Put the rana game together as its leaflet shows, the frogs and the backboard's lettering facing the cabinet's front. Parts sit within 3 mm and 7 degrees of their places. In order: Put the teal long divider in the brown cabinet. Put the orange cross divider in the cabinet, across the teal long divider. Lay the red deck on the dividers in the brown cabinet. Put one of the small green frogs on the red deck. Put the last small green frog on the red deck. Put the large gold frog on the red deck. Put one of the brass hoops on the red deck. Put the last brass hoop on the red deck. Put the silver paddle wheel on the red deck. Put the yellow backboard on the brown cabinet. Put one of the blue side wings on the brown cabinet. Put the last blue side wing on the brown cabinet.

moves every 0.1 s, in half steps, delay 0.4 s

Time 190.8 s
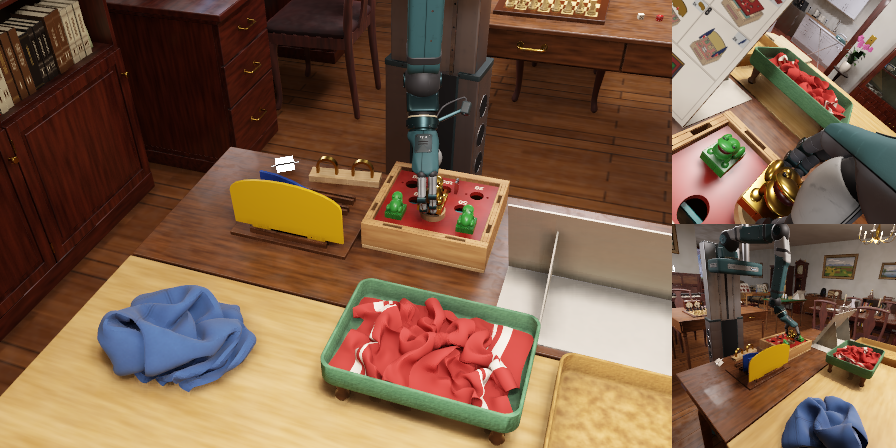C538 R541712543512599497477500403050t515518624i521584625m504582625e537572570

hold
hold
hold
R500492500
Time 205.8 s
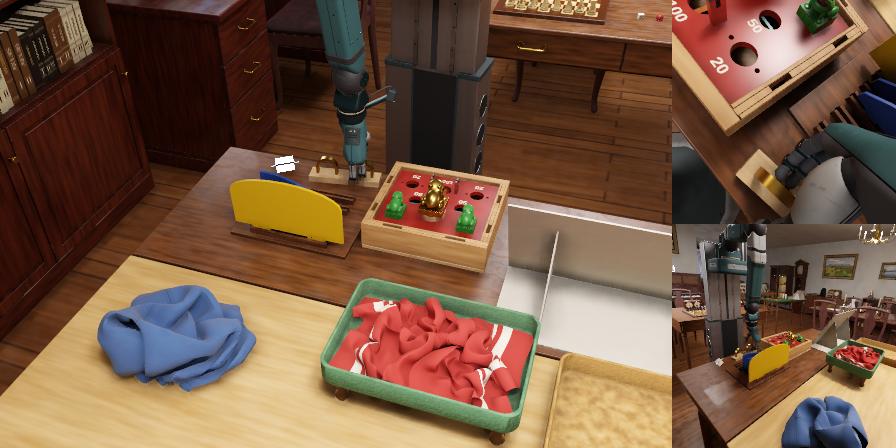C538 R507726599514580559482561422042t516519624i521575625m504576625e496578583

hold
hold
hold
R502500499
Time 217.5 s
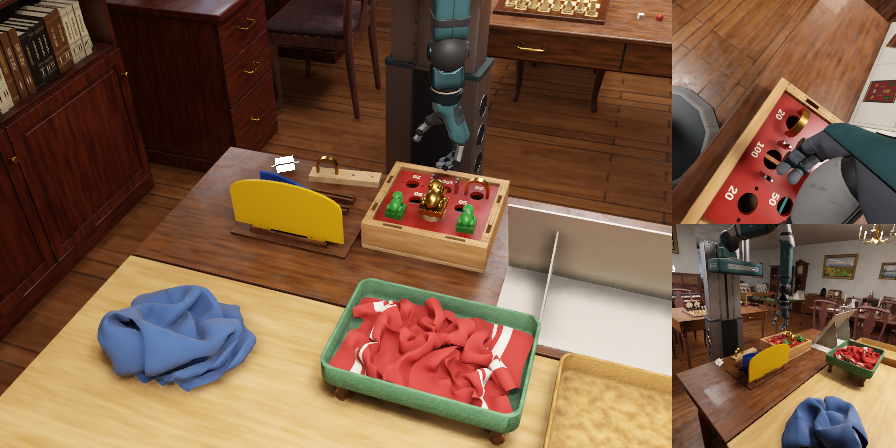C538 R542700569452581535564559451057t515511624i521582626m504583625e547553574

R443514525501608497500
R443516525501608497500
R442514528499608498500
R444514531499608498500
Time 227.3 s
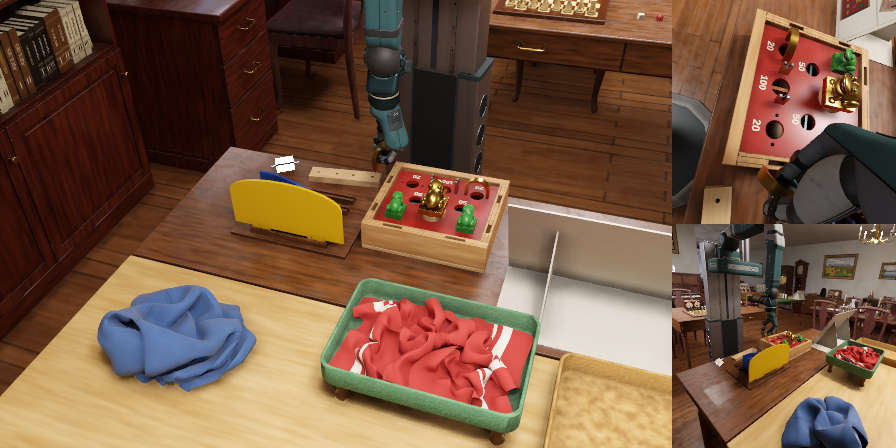C538 R517705579461580546551560438002t515538625i521555626m504555625e520558575

R525498492500408500500i500501500
R522500491500410500500
R522502491500412500500
R522504491498412501500i500500501m500500501
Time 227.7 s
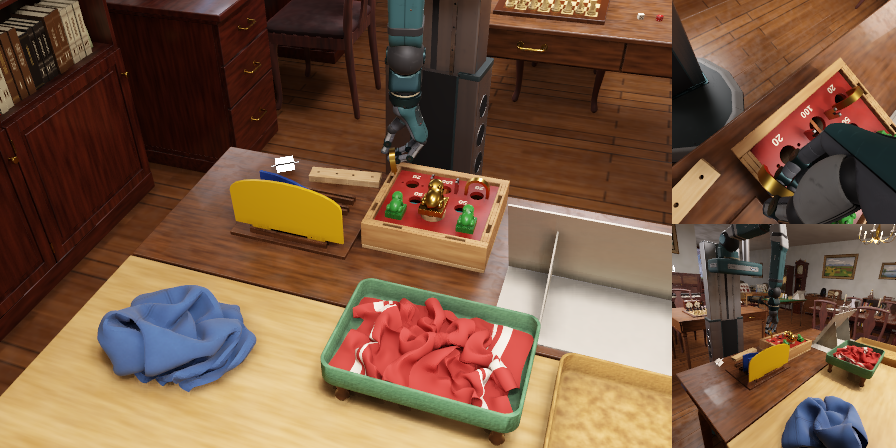C538 R522705576441580511578560485002t515538625i521555625m504555625e529557573

R522504491498414501500
R520508492500418500500i499499500
R518516491501426502500
R512528493500446500500m500500499
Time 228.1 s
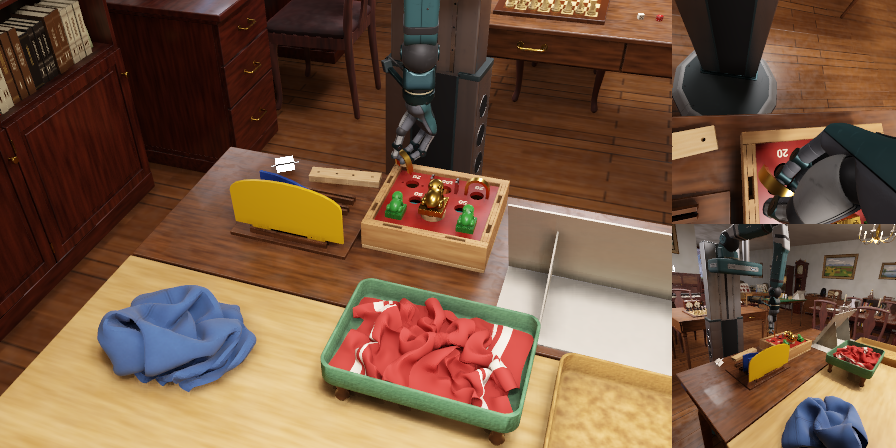C538 R527705572446580473572561534003t515538625i521556625m504555625e536557573

R507536495500468500500
R502528499500486500500
hold
Ri501499500
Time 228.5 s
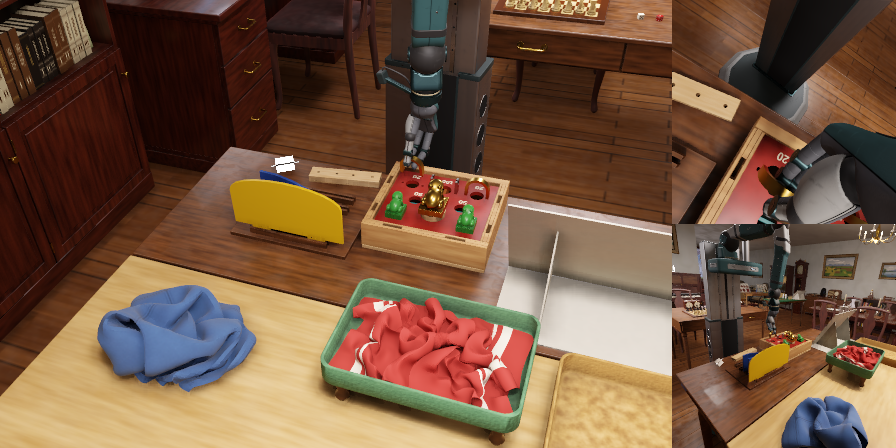C538 R532708570468579448542561567003t515538625i521555625m504556626e539560572

hold
R500500500
hold
Rm500499500
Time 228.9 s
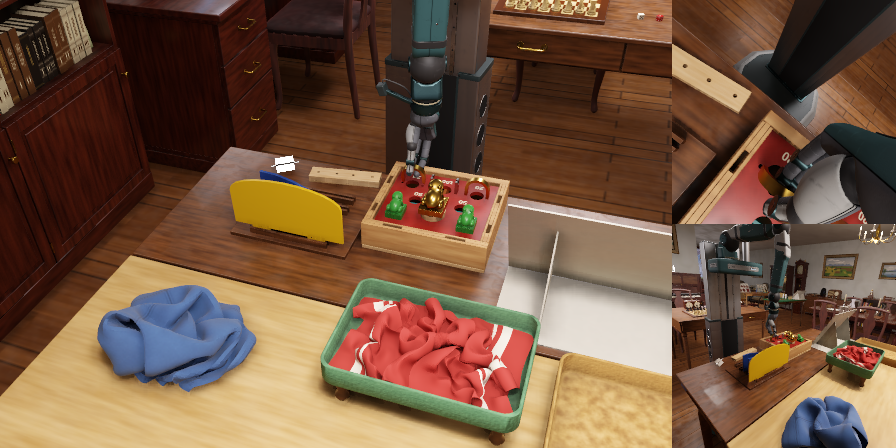C538 R533712569473579445536561571003t515538625i521555625m504556625e540565571

R499500503500504500500
R500502504500508500500
R499504503
R498506501i499500500
R498508501
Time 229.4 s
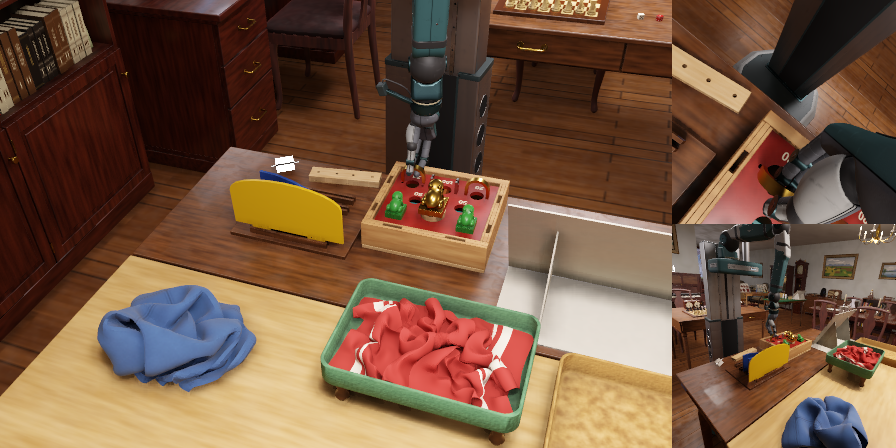C538 R533712569473579445536561571002t515538625i522555626m504556625e540565571

R500508500
R500508500
R500508500
R498510501
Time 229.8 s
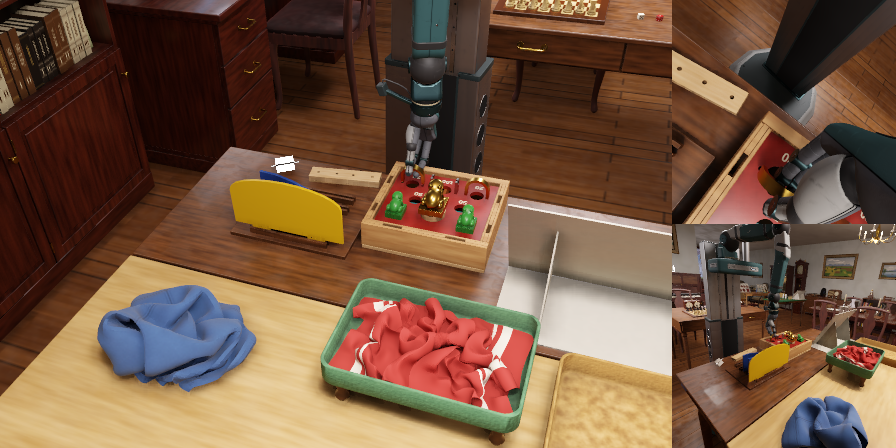C538 R533713569471579446538561569002t515538625i521555626m504555625e540566570

R498510501
R500508500
R501506502
R501504502
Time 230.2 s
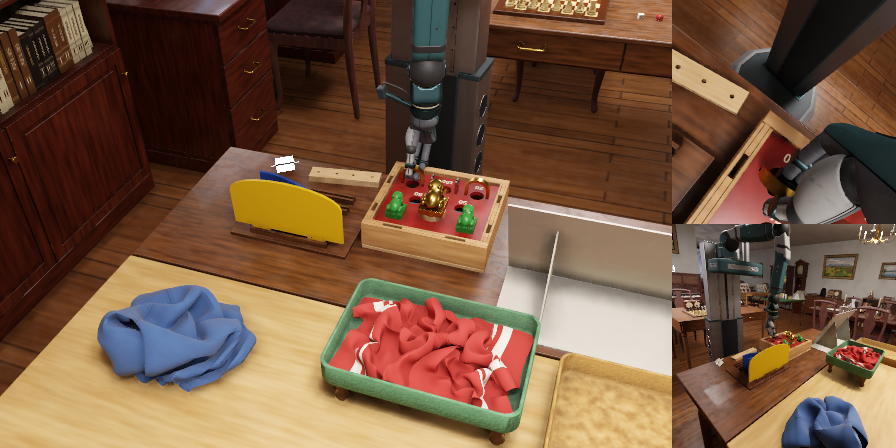C538 R532715570471579446538561569002t515538625i521555626m504555625e540568570

Rm500501500
hold
hold
R499494498
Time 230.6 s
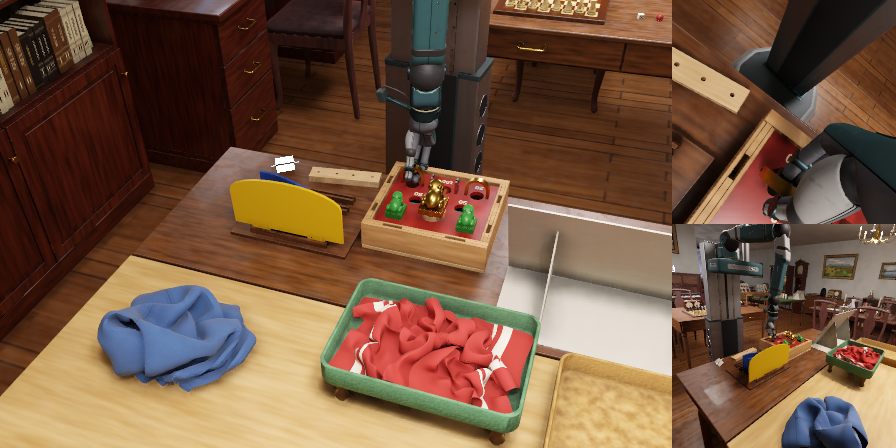C538 R532717570471579446538561569002t515538625i521555626m504555625e540569570

R501488497
R500484500
R501482502
R500482500i501500500m500499500
R499484498
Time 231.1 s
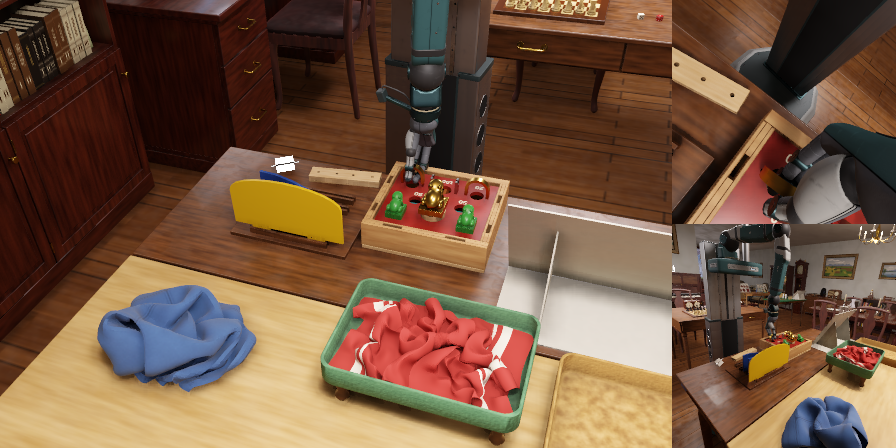C538 R532716569471579446538561569003t515538625i521555626m504556625e539569570

hold
Ri500499499
R500498500
hold
